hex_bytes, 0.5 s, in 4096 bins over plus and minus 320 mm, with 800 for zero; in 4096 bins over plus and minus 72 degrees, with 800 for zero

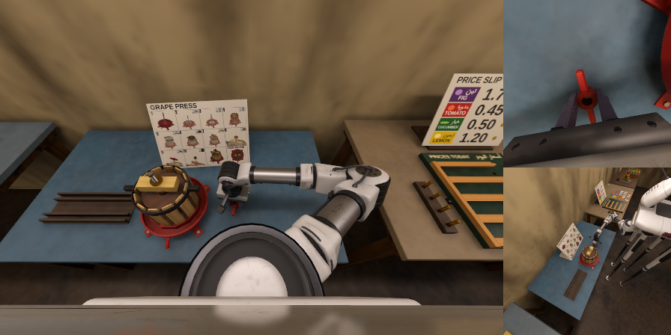R -67 677 299, 0 100 0, -99 0 17, 33. Base. Head 0 54. Camera 1466, 0 81 58, 100 0 0

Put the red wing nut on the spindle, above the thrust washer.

82187B4BE800800800FFF800800800800800
